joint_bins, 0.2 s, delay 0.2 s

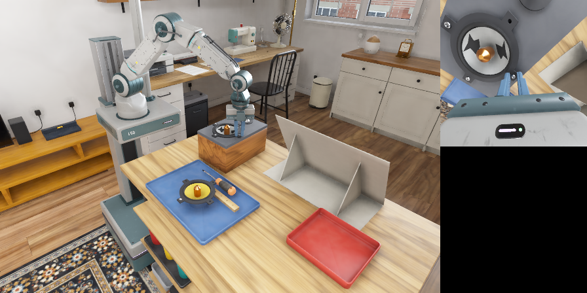R joints -20 40 4 85 -2 55 64, 596 252 158, 0 0 -100, 63 78 0, 14. Torso joints 554. Base. Camera 1314 -454 718, -65 54 -53, 64 77 0

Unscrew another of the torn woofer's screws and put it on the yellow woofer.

118 129 113 128 139 129 204 33 129 128 128 128
